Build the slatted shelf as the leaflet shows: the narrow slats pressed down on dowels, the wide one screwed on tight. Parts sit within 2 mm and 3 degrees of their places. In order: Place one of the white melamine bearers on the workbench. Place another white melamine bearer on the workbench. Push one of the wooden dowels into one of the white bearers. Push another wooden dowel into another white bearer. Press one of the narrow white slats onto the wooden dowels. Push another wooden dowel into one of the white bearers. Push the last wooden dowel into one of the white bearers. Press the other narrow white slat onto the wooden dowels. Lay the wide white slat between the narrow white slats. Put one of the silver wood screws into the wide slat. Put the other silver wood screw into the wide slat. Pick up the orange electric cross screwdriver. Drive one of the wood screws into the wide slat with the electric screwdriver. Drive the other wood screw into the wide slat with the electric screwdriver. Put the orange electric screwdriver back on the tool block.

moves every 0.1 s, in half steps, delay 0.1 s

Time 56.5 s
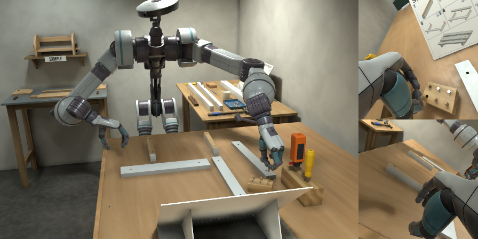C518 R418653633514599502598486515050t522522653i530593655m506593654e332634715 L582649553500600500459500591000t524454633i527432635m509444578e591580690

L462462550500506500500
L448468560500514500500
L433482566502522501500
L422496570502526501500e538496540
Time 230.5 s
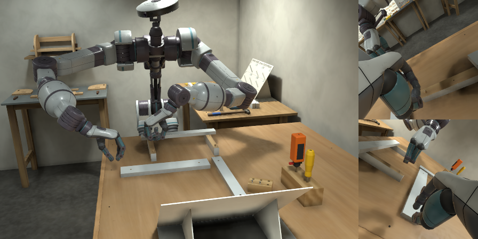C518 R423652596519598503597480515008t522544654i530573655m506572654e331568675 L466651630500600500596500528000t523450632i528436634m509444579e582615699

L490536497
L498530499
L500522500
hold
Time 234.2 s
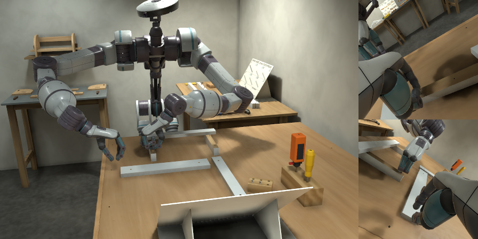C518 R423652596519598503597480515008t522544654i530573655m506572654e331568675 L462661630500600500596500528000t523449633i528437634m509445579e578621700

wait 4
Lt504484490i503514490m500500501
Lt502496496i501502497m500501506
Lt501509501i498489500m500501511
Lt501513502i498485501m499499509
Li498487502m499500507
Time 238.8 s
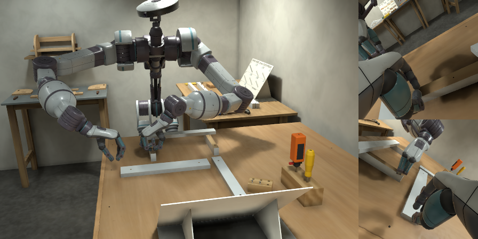C518 R423652596519598503597480515008t522544654i530573655m506572654e331568675 L462662630500600500596500528000t524455633i528433635m509445581e578621700

L499500497
hold
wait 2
L498502499
hold
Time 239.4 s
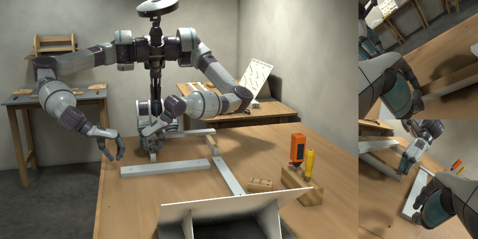C518 R423652596519598503597480515008t522544654i530573655m506572654e331568675 L462662629500600500596500528000t524455633i528433635m509445581e578621700

L497502501
Li501503498
Lt501496498m500500499
Lt501495498i501504498
Lt501496498i501503498
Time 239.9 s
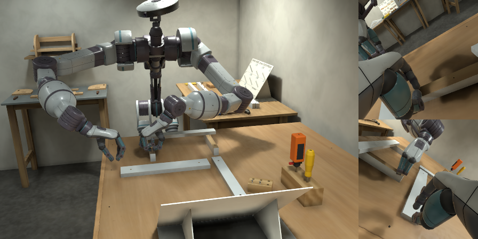C518 R423652596519598503597480515008t522544654i530573655m506572654e331568675 L462662629500600500596500528000t524455633i528433635m509445581e578621699

Lt500499499i500501499
Lt500501500i499500500m500500501
L500500500i500499500
Lt500502500
Li500498500
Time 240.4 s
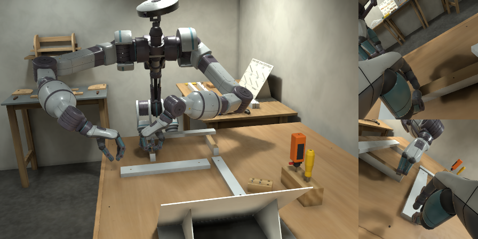C518 R423652596519598503597480515008t522544654i530573655m506572654e331568675 L462663630500600500596500528000t524456633i528432635m509445581e578621699

Lt500504500i499496500
Lt500506500i499491500m500501504
Lt500508500i498490500m500500507
Lt500505500m500500508
Lt500501500m500500507
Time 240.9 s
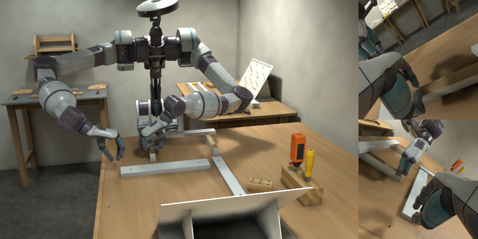C518 R423652596519598503597480515008t522544654i530573655m506572654e331568675 L462662629500600500596500528007t524462633i527424635m509446585e578621699

Lm500500505
hold
hold
hold
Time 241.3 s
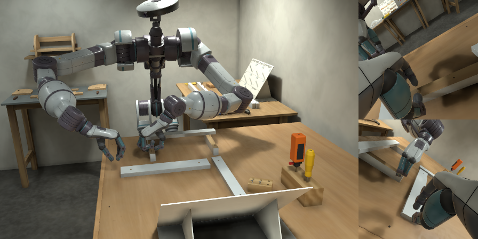C518 R423652596519598503597480515008t522544654i530573655m506572654e331568675 L462662629500600500596500528010t524463633i526421635m509445592e578621699

L500498500
L500494500
L501486498
L501482498
L500478500
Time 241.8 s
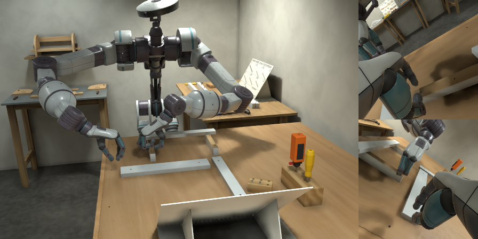C518 R423652596519598503597480515008t522544654i530573655m506572654e331568675 L462661629500600500596500528010t524463633i526421635m509445592e578620699

L500478500
L500484500
hold
hold
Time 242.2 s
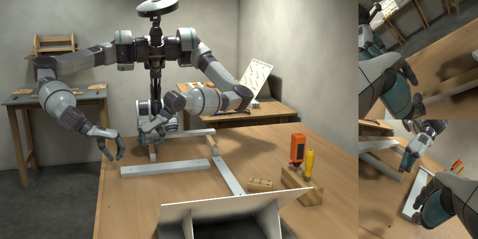C518 R423652596519598503597480515008t522544654i530573655m506572654e331568675 L462657629500600500596500528010t524463633i526421635m509445592e578619698

hold
L500480500
L500460500
L509444496
L523444487500502500500
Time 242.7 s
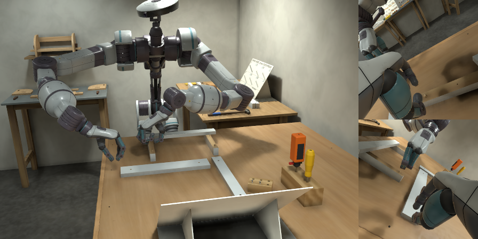C518 R423652596519598503597480515008t522544654i530573655m506572654e331568675 L462652629500600500596500528010t524463633i526421635m509445592e578617697

L552458471
L576478459500504500500
L592494454
L595498453502504501500e535478516
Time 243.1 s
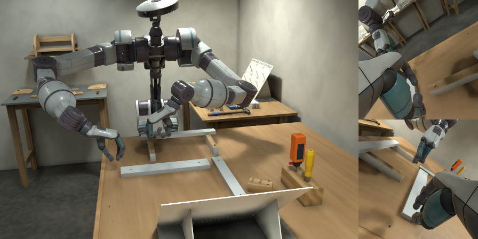C518 R423652596519598503597480515008t522544654i530573655m506572654e331568675 L474644623500600499597500526010t524463633i526421635m509445592e583612697

L595500453502504501500
L597498450500504500500
L595498453501504498500
L595494453499504497500
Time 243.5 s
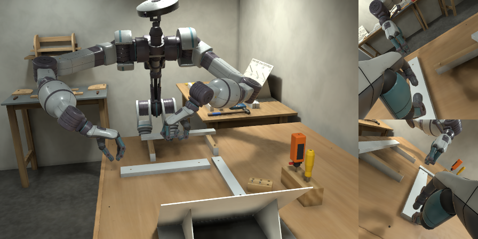C518 R423652596519598503597480515008t522544654i530573655m506572654e331568675 L494644613499600500597501523010t524463633i526421635m509445592e589608701

L591494456
L590498457500504500500
L593500457500504500500e511478497
L595502458501504498500
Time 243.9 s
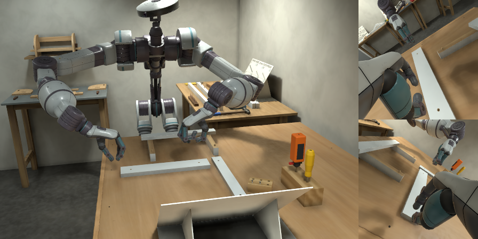C518 R423652596519598503597480515008t522544654i530573655m506572654e331568675 L513643604499600500598501520010t524463633i526421635m509445592e592605702

L594498455499504497500
L590498455
L587502456501504498500
L580510461
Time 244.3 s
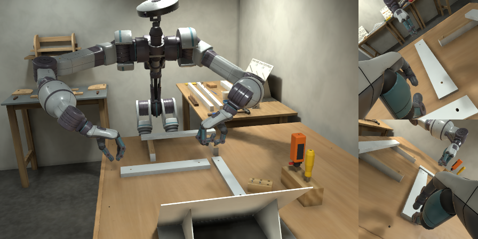C518 R423652596519598503597480515008t522544654i530573655m506572654e331568675 L532643594499600500598501517010t524463633i526421635m509445592e593601700

L555528473
L531544485
L512546495e497510501
L505536498
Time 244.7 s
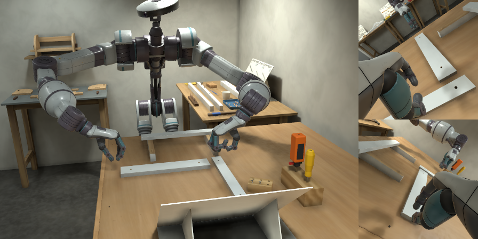C518 R423652596519598503597480515008t522544654i530573655m506572654e331568675 L543649589499600501599501516010t524463633i526421635m509445592e590601697

L502520501498500499500
hold
hold
hold
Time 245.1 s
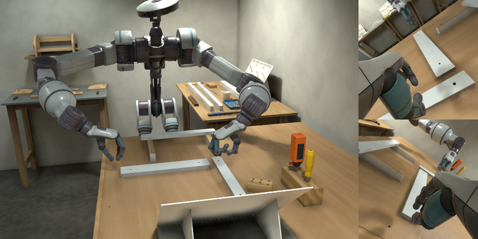C518 R423652596519598503597480515008t522544654i530573655m506572654e331568675 L543653589500600500599500516010t524463633i526421635m509445592e590602698

Lt500501502i500498503m500500502
Lt501508510i499488512m499499514
Lt501526519i500470519m498488538
Lt501537518i502459514m497454555
Lt498537509i505466505m498429545
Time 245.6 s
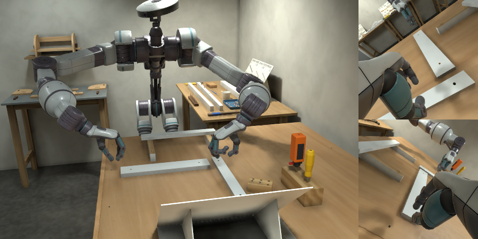C518 R423652596519598503597480515008t522544654i530573655m506572654e331569675 L543653589500600500599500516027t525473644i525406649m508445610e590602698

Lt498525501i504483500m499438522
Lt497512499i503493499m501470503
Lt498506498m500489499
hold
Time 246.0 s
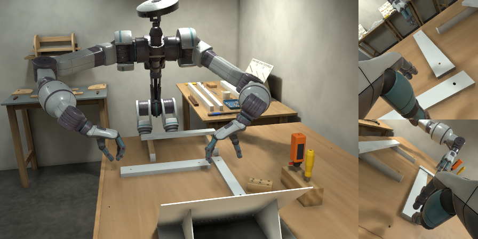C518 R423652596519598503597480515008t522544654i530573655m506572654e331569675 L543653589500600500599500516118t523511653i530372654m506374655e590602698

L500502500t499495501i500504501m500503500
L500510500t500490502i500508501m500509500
L500516500t500488501i500510500m500512500
L500518500t500489500i500510499m500511500
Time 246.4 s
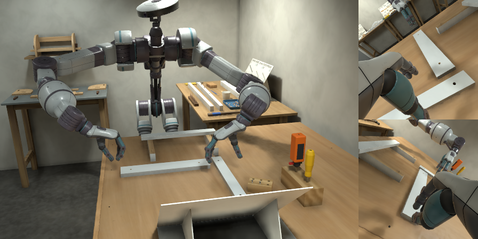C518 R423652596519598503597480515008t522544654i530573655m506572654e331568675 L543654589500600500599500516113t521509653i530376655m506375654e590602698

L500520500t500493500i500510500m500511500
L500524500i500510500m500511500
L499526502t500499498i500510500m500511500
L499526502t500495499i500505500m500505500
